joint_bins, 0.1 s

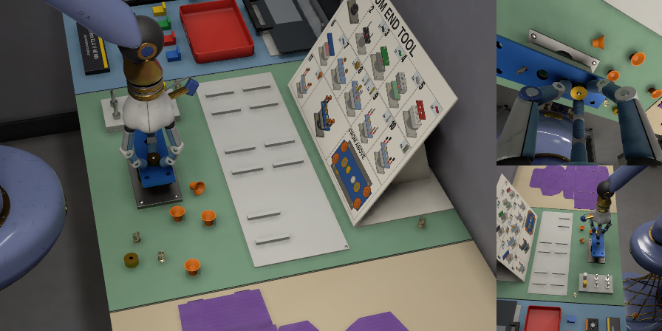R joints 9 10 11 129 -3 41 105, 396 11 94, 0 0 -100, -18 -98 0, 26, tips 0 -21 147, 18 11 146, -19 9 146. Torso joints 539. Base. Camera 231 -1067 1092, 22 69 -69, 95 -30 0

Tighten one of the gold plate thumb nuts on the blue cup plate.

133 128 133 128 126 128 87 52 128 128 128 129 128 128 128 128 128 128 128 128 128
